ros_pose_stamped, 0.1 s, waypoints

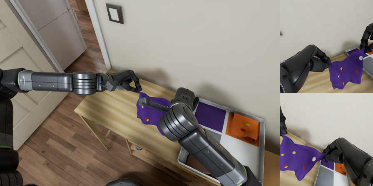R 503 -82 1110, 24 10 -97, 97 -1 24, 0, tips 14 42 126, 24 53 126, 4 52 128, -11 43 56, -22 41 51. L 504 89 1108, 20 -47 -86, -97 2 -24, 0, tips 15 -41 125, 24 -51 126, 7 -47 125, -10 -43 56, -22 -41 51. Base. Camera 182 -123 1613, 50 31 -81, 47 -88 -5
right_pose: {position: {x: 0.5029, y: -0.0821, z: 1.1104}, orientation: {x: 0.702, y: 0.700, z: 0.120, w: 0.052}}
right_gripper: {position: 0.0000}
right_thumb: {thumb_x: 0.0138, thumb_y: 0.0418, thumb_z: 0.1258}
right_index: {index_x: 0.0237, index_y: 0.0528, index_z: 0.1260}
right_middle: {middle_x: 0.0037, middle_y: 0.0518, middle_z: 0.1280}
right_ring: {ring_x: -0.0105, ring_y: 0.0430, ring_z: 0.0558}
right_little: {little_x: -0.0219, little_y: 0.0415, little_z: 0.0507}
left_pose: {position: {x: 0.5043, y: 0.0890, z: 1.1083}, orientation: {x: 0.655, y: -0.708, z: 0.250, w: 0.090}}
left_gripper: {position: 0.0000}
left_thumb: {thumb_x: 0.0152, thumb_y: -0.0406, thumb_z: 0.1252}
left_index: {index_x: 0.0240, index_y: -0.0506, index_z: 0.1258}
left_middle: {middle_x: 0.0070, middle_y: -0.0466, middle_z: 0.1245}
left_ring: {ring_x: -0.0099, ring_y: -0.0429, ring_z: 0.0558}
left_little: {little_x: -0.0217, little_y: -0.0414, little_z: 0.0508}
base: {forward: 0.0000, left: 0.0000, turn_left: 0.000}

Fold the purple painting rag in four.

right_pose: {position: {x: 0.5029, y: -0.0821, z: 1.1106}, orientation: {x: 0.707, y: 0.697, z: 0.076, w: 0.097}}
right_thumb: {thumb_x: 0.0168, thumb_y: 0.0627, thumb_z: 0.1187}
right_index: {index_x: 0.0215, index_y: 0.0440, index_z: 0.1226}
right_middle: {middle_x: 0.0048, middle_y: 0.0395, middle_z: 0.1217}
right_ring: {ring_x: -0.0107, ring_y: 0.0433, ring_z: 0.0556}
right_little: {little_x: -0.0214, little_y: 0.0415, little_z: 0.0507}
left_pose: {position: {x: 0.5047, y: 0.0909, z: 1.1093}, orientation: {x: 0.644, y: -0.705, z: 0.275, w: 0.114}}
left_gripper: {position: 0.0006}
left_thumb: {thumb_x: 0.0162, thumb_y: -0.0582, thumb_z: 0.1187}
left_index: {index_x: 0.0212, index_y: -0.0418, index_z: 0.1219}
left_middle: {middle_x: 0.0057, middle_y: -0.0410, middle_z: 0.1213}
left_ring: {ring_x: -0.0103, ring_y: -0.0425, ring_z: 0.0558}
left_little: {little_x: -0.0212, little_y: -0.0412, little_z: 0.0509}
base: {forward: -0.0003, left: 0.0001, turn_left: 0.000}
